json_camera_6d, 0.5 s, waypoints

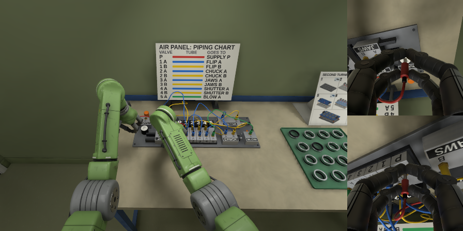R 21 93 833, 23 32 92, -89 -31 34, 0, tips 18 -5 146, 18 7 146, -18 11 147, -18 -12 147. L -182 52 752, 7 50 86, -97 -18 18, 0, tips 18 7 146, 18 -5 146, -18 -12 147, -18 12 147. Base. Head 0 46. Camera 745, 0 -70 -72
{"right": {"position": [0.021, 0.093, 0.833], "rotation": [-0.395, 0.893, -0.215, -0.889, -0.312, 0.336], "gripper": 0.000, "thumb": [0.018, -0.005, 0.146], "index": [0.018, 0.007, 0.146], "middle": [-0.018, 0.011, 0.147], "ring": [-0.018, -0.012, 0.147]}, "left": {"position": [-0.182, 0.052, 0.752], "rotation": [-0.247, 0.848, -0.468, -0.966, -0.180, 0.184], "gripper": 0.000, "thumb": [0.018, 0.007, 0.146], "index": [0.018, -0.005, 0.146], "middle": [-0.018, -0.012, 0.147], "ring": [-0.018, 0.012, 0.147]}, "base": [0.000, 0.000, 0.000], "head": [0.000, 0.798]}

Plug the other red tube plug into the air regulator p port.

{"right": {"position": [0.020, 0.100, 0.840], "rotation": [-0.395, 0.893, -0.215, -0.889, -0.313, 0.335], "gripper": 0.000, "thumb": [0.018, -0.001, 0.145], "index": [0.018, 0.002, 0.144], "middle": [-0.018, 0.003, 0.144], "ring": [-0.018, -0.004, 0.144]}, "left": {"position": [-0.182, 0.052, 0.752], "rotation": [-0.247, 0.848, -0.468, -0.966, -0.180, 0.183], "gripper": 0.000, "thumb": [0.018, 0.004, 0.144], "index": [0.018, -0.001, 0.144], "middle": [-0.018, -0.003, 0.143], "ring": [-0.018, 0.003, 0.143]}, "base": [0.000, 0.000, 0.000], "head": [0.000, 0.799]}
